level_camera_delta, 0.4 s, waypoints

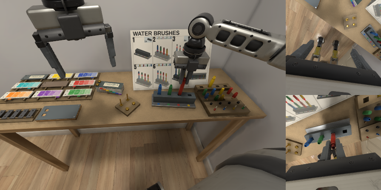R 174 312 398, 0 100 0, 100 0 -7, 15. L -135 155 256, 0 100 0, 91 0 41, 110. Camera 447, 0 71 71, 100 0 0

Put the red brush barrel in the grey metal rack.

R500511500500500500485 L500500500
